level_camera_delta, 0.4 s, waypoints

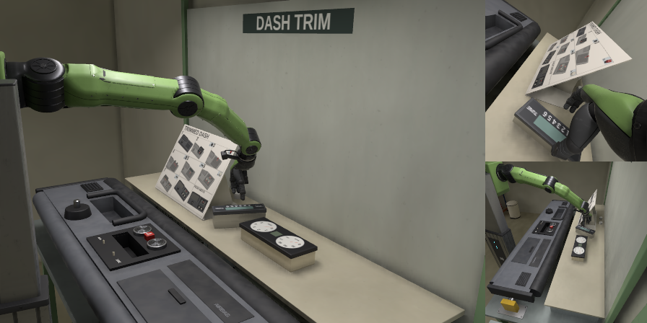R -4 518 1452, 7 100 -5, -26 7 96, 71, tips 15 4 124, 24 90 125, 6 90 125, -10 40 66. Base. Camera 1505, 0 27 96, 100 -1 0

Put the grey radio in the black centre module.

R497554500513509480501t500500500i500500500m500500500r500499500 B500500500
